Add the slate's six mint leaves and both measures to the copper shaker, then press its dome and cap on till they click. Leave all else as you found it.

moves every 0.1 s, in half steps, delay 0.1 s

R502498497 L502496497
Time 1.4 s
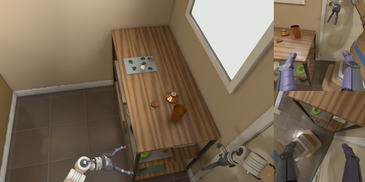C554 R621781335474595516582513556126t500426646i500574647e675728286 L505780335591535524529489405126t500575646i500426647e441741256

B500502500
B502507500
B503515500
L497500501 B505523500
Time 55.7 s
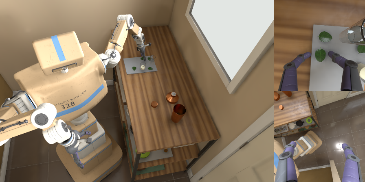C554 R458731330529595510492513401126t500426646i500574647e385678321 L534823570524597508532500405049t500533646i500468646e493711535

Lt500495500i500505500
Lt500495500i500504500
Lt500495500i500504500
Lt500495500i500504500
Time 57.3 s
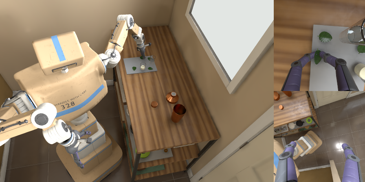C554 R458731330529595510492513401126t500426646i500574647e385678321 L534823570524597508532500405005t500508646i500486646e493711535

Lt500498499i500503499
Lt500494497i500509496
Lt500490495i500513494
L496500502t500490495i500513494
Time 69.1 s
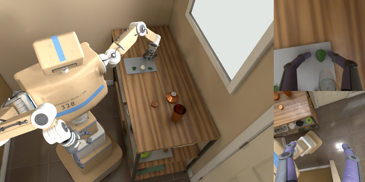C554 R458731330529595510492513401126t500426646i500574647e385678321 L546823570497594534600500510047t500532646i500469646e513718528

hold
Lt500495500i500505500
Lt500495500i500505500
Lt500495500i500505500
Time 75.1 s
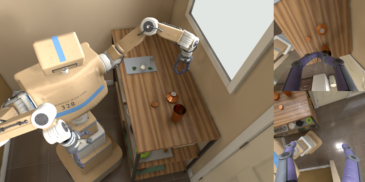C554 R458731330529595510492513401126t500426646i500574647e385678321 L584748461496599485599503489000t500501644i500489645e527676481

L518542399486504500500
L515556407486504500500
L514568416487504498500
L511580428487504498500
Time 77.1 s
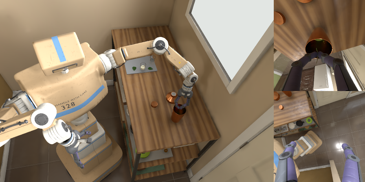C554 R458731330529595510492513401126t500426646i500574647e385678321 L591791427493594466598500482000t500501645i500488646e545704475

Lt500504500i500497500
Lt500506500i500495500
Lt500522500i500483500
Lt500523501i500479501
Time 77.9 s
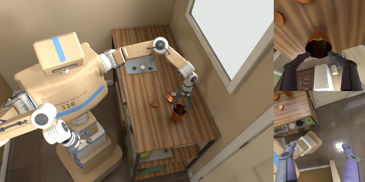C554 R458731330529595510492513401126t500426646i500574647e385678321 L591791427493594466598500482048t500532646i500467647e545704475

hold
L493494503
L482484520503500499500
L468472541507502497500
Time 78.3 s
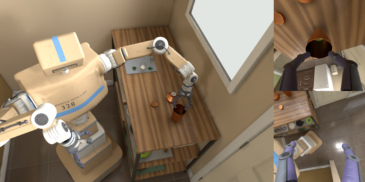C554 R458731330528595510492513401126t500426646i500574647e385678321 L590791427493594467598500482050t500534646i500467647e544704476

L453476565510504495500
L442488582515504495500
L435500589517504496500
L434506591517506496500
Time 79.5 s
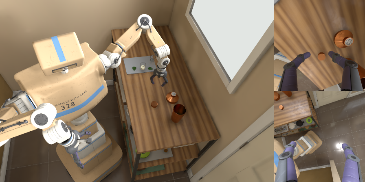C554 R457731330529595510492513401126t500426646i500574647e385678321 L555795479501600496596498471050t500534646i500467647e522697514

L436522587515506495500
L436520587515506495500
L439522587518504495500
L438522584518504495500
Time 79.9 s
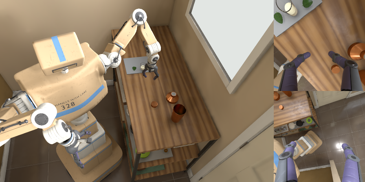C554 R458731330528595510492513401126t500426646i500574647e385678321 L542800497505600507595498467050t500534646i500467647e512691519

L437524586517506496500
L438524588515506495500
L439526587515506495500
L437528586516504494500
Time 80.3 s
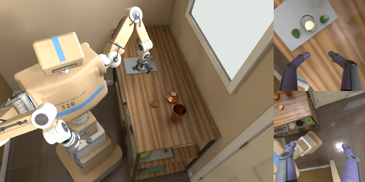C554 R458731330528595510492513401126t500426646i500574647e385678321 L529806516509598518593498463050t500534646i500467647e504689522

L438528584518504495500
L439530582515504495500
L448530573512504496500e457528529
L460526555508502498500e465528525
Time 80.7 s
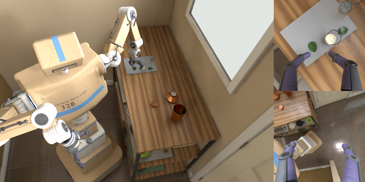C554 R458731330528595510492513401126t500426646i500574647e385678321 L517813534513595528592499460050t500534646i500467647e496692527

L477514532506502499500
L490504512
hold
hold
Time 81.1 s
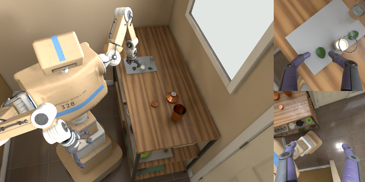C554 R458731330529595510492513401126t500426646i500574647e385678321 L513816539514594531591500459050t500534646i500467647e490696531

hold
hold
hold
hold
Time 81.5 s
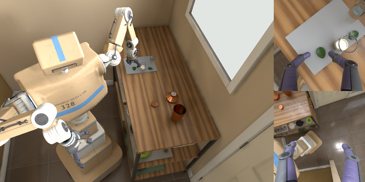C554 R458731330529595510492513401126t500426646i500574647e385678321 L513816539514594531591500459050t500534646i500467647e490696531

L498498499
hold
L498498499
hold
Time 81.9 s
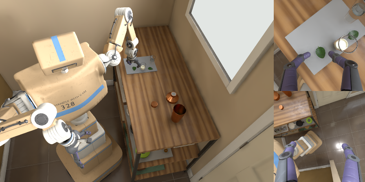C554 R458731330529595510492513401126t500426646i500574647e385678321 L513816539514594531591500459050t500534646i500467647e491696531

hold
L496512502508488498500
L498528503515478495500
L501532503513478494500
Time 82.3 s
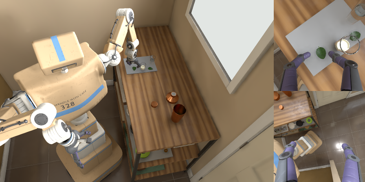C554 R457731330529595510492513401126t500426646i500574647e385678321 L513818539513593535593500464050t500534646i500467647e493697531

L501526503510486495500
L498512503507494497500
hold
hold
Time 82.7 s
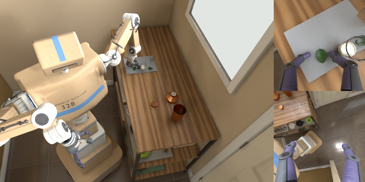C554 R458731330529595510492513401126t500426646i500574647e385678321 L514823540512590542596500472050t500534646i500467646e502705531

hold
Lt500495500i500505500
hold
Lt500495500
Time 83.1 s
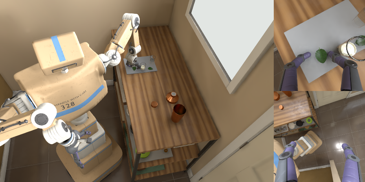C554 R458731330529595510492513401126t500426646i500574647e385678321 L514823540512590542596500472046t500531646i500469646e502705531

Lt500494500i500505500
Li500505500
Lt500494500i500505500
Lt500494500i500505500
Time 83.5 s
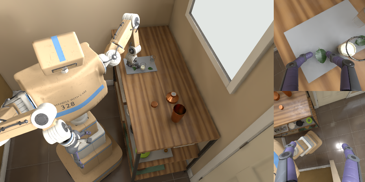C554 R458731330529595510492513401126t500426646i500574647e385678321 L514823540512590542596500472034t500525646i500474646e502705531

Lt500494500i500505500
Lt500494499i500505500
Lt500494499i500505500
Lt500494500i500505500
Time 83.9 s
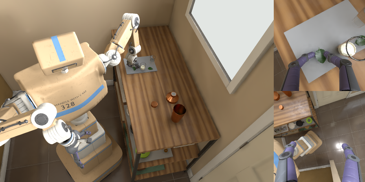C554 R458731330529595510492513401126t500426646i500574647e385678321 L514823540512590542596500472022t500519646i500480646e502705531

Lt500501500i500501500
Lt500497499i500507498
Lt500493496i500512495
Lt500493497i500510496
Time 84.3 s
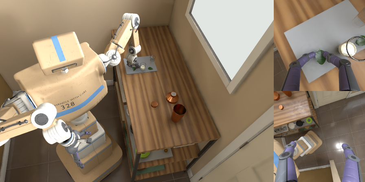C554 R458731330529595510492513401126t500426646i500574647e385678321 L514823540512590542596500472018t500517646i500482646e502705531

Lt500495498i500505498
Lt500499500i500502500
Li500500501
hold
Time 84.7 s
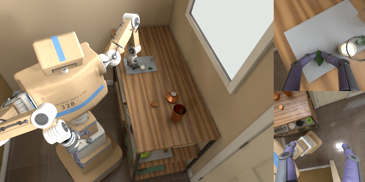C554 R458731330529595510492513401126t500426646i500574647e385678321 L514823540512590542596500472006t500512644i500489644e502705531

Lt500504502i500496503
Lt500500502i500500502
Li500501502
Lt500496501i500504501
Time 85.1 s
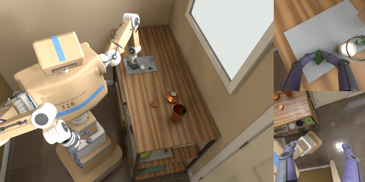C554 R458731330529595510492513401126t500426646i500574647e385678321 L514823540512590542596500472009t500513646i500488646e502705531

Lt500495500i500505500
Lt500497500i500506500
Li500504499
Lt500496498i500507497
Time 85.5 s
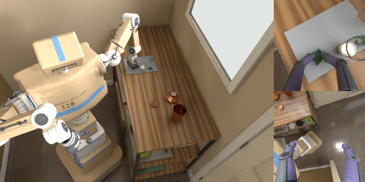C554 R458731330529595510492513401126t500426646i500574647e385678321 L513823540512590542596500472002t500510646i500491647e502705531

L498500499t500491496i500512494
Lt500490495i500514492
Li500513494
Lt500491496i500513494
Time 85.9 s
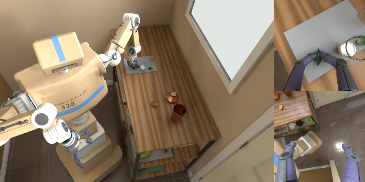C554 R458731330528595510492513401126t500426646i500574647e385678321 L514823540512590542596500472000t500508645i500494645e502705531

L500480488497498501500
L509456472494498501500
L526442450490496501500t500493497i500510496
L539438430484496502500t500492496i500511495
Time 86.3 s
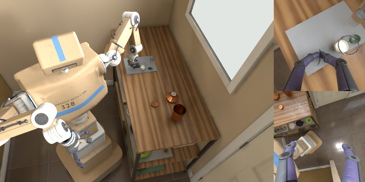C554 R458731330529595510492513401126t500426646i500574647e385678321 L515817536511591540596500473000t500507645i500495645e501702530

L548438419483494504500t500491496e514460475
L552444417482494505500i500512494
L557450413481494504500
L557454413482494502500
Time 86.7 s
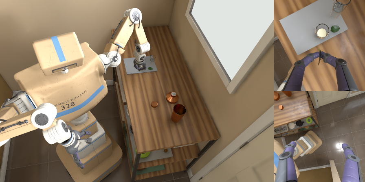C554 R458731330529595510492513401126t500426646i500574647e385678321 L525807521508595530597499477000t500507645i500495645e504693525

L559456409482494502500
L559458409479494503500
L559462409479494503500
L560464408480494501500
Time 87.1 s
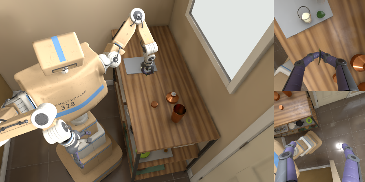C554 R458731330529595510492513401126t500426646i500574647e385678321 L537798503505598518598498481000t500507645i500495645e509691521

L559466409482494502500
L562466409479494503500e550538482
L562470409479494503500e551536476
L561472411480494501500e550520463
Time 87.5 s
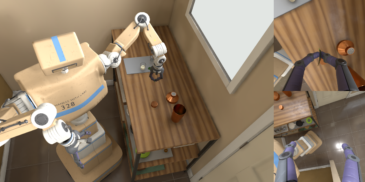C554 R458731330529595510492513401126t500426646i500574647e385678321 L553790481502600502599498487000t500507645i500495645e518696517

L560474408480494501500t500493497i500510496e551516454
L560476408482494502500t500491496i500512494e547502447
L563478407480494501500t500493497i500510496e546502440
L566480407481494500500t500492496i500512494e543498435
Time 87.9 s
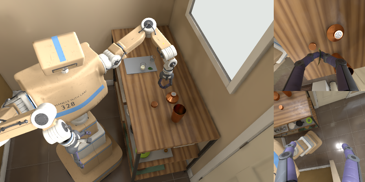C554 R458731330529595510492512401126t500426646i500574647e385678321 L566786461500599489600499492000t500507645i500495645e529699508

L566484407478494500500e537492429
L564488406478496500500t500491496i500513494e536494423
L563498407479496499500
L561508411481494500500
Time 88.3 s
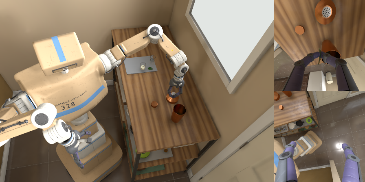C554 R458731330529595510492512401126t500426646i500574647e385678321 L579784444499597477600500495000t500507645i500495646e537697493

L550524427484496499500
L531534453487498498500
L515528477
hold
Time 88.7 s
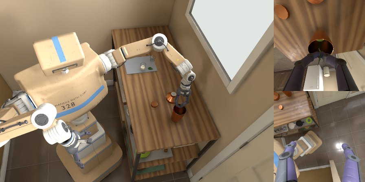C554 R458731330529595510492513401126t500426646i500574647e385678321 L590790428498594467600502499000t500506645i500494646e543702480

Lt500492496i500512494
L496494499t500495498i500507497
Lt500497499i500504498
hold
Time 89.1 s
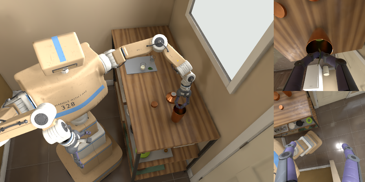C554 R458731330529595510492513401126t500426646i500574647e385678321 L590791427499594466600500499000t500507645i500494646e544703479

Li500505498
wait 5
L494496501
hold
hold
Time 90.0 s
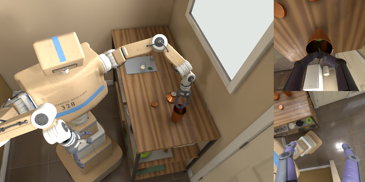C554 R458731330529595510492513401126t500426646i500574647e385678321 L590791427499594466600500498000t500507645i500493646e543703480

Lt500497499
Lt500499499i500502499
Lt500501500i500499500
Lt500503500i500497500
Lt500504500i500495500
Lt500513500i500487500
Lt500523501i500477501
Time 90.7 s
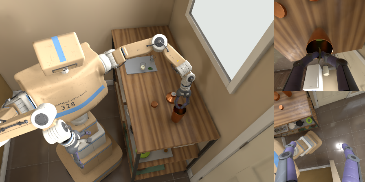C554 R458731330529595510492513401126t500426646i500574647e385678321 L590791427499594466600500499002t500510645i500491646e543703480

hold
Li500487500
hold
hold
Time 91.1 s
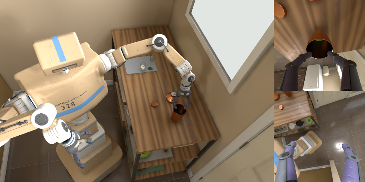C554 R458731330529595510492513401126t500426646i500574647e385678321 L590791427499594466600500498045t500532646i500470647e543703480

hold
hold
hold
hold
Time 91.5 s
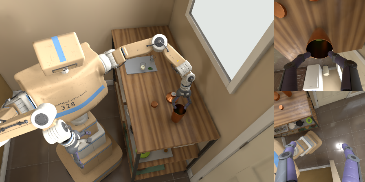C554 R458731330529595510492513401126t500426646i500574647e385678321 L590791427499594466600500498048t500533646i500468647e543703480

L490486515501504498500
L482472538505510496500
L472472565508518491500
L462486588512526489500
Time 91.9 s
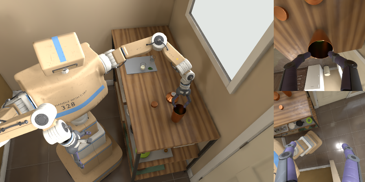C554 R458731330528595510492513401126t500426646i500574647e385678321 L589789431499594467600499495048t500533646i500468647e542701483

L458500597515532488500
L458506601517534489500
L458512601517534489500
L456514600517534489500
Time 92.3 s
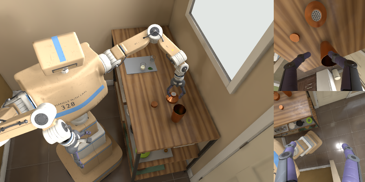C554 R458731330529595510492513401126t500426646i500574647e385678321 L582788447501597474597492477048t500533646i500468647e536700497

L455518599518534488500
L455518599518534488500
L456520600518534488500
L456522600518534488500
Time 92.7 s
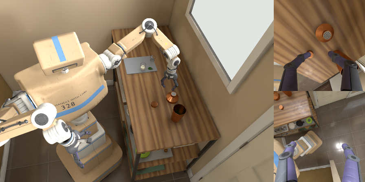C554 R458731330528595510492513401126t500426646i500574647e385678321 L573792470505599485586488451048t500533646i500468647e528699509

L457522599515532488500
L458522597515532488500
L458524597515532488500
L457526596515534488500
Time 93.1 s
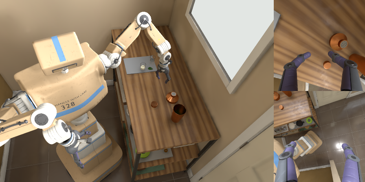C554 R458731330529595510492513401126t500426646i500574647e385678321 L565798491512599494570487430048t500533646i500468647e518692515

L457526596515534488500
L458526597516532487500
L458526597516532487500
L458528597516532487500
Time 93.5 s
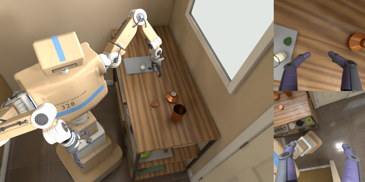C554 R458731330529595510492513401126t500426646i500574647e385678321 L556804511520598501550490414048t500533646i500468647e510689519

L461530594515532488500
L459532595515534488500
L463532583512528489500
L469532570510520492500
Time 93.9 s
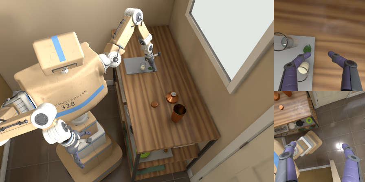C554 R458731330529595510492513401126t500426646i500574647e385678321 L549811532529596505528497404048t500533646i500468647e505692524

L482522543506512494500
L491508518
hold
hold
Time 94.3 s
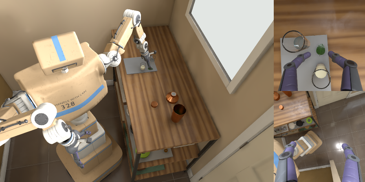C554 R458731330529595510492513401126t500426646i500574647e385678321 L545816542534594506518500402048t500533646i500468646e503697527

hold
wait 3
L498498499
hold
L500498500
